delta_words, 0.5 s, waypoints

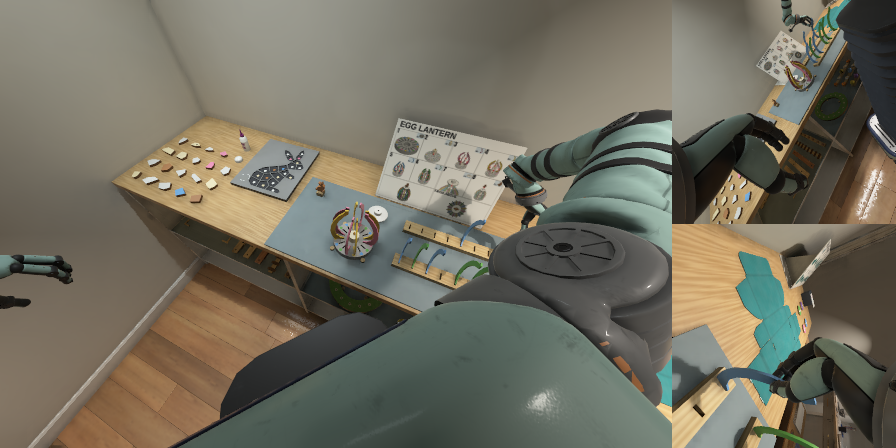R 565 563 350, -13 90 -41, 92 -4 -39, 1, tips 13 33 104, 18 47 105, 3 47 105. L -497 375 127, 1 100 1, -71 2 -71, 46, tips 12 -10 104, 18 -69 106, 3 -69 106. Base. Head -25 55. Camera 710, 0 82 57, 100 0 0

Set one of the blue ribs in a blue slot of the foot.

R left 28 up 188 near 21 ccw 11 close 1t501503499i500498499m500499499 L near 1 tipaway 0 open 1t500500500i500500500m500500500
